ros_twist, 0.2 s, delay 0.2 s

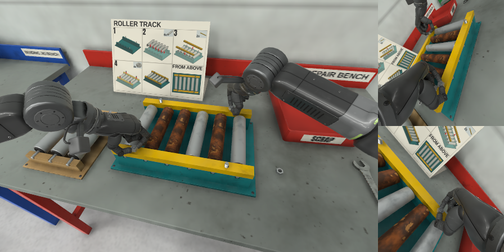R 636 -21 70, 0 0 -100, 96 29 0, 5, tips 19 31 107, 18 58 109, 7 44 63, -10 41 57, -21 40 52. L 421 237 69, 0 0 -100, -73 69 0, 5, tips 18 -33 106, 18 -60 109, 7 -45 63, -10 -42 57, -21 -41 52. Base. Camera 163 19 456, 69 16 -71, 20 -98 -3

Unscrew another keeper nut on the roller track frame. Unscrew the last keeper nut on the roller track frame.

right_twist: {linear: {x: 0.003, y: 0.003, z: 0.001}, angular: {x: -0.01, y: 0.00, z: 1.15}}
right_gripper: {position: 0.000}
right_thumb: {thumb_x: -0.007, thumb_y: 0.000, thumb_z: 0.000}
right_index: {index_x: 0.000, index_y: 0.000, index_z: 0.000}
right_middle: {middle_x: 0.000, middle_y: 0.000, middle_z: 0.000}
right_ring: {ring_x: -0.001, ring_y: 0.005, ring_z: -0.005}
right_little: {little_x: 0.000, little_y: 0.000, little_z: 0.000}
left_twist: {linear: {x: -0.001, y: 0.001, z: -0.002}, angular: {x: 0.04, y: 0.01, z: 1.15}}
left_gripper: {position: 0.000}
left_thumb: {thumb_x: 0.000, thumb_y: 0.000, thumb_z: 0.000}
left_index: {index_x: 0.000, index_y: 0.000, index_z: 0.000}
left_middle: {middle_x: 0.000, middle_y: 0.000, middle_z: 0.000}
left_ring: {ring_x: -0.005, ring_y: -0.002, ring_z: -0.002}
left_little: {little_x: 0.000, little_y: 0.000, little_z: 0.000}
cmd_vel: {linear: {x: 0.000, y: 0.000}, angular: {z: 0.00}}
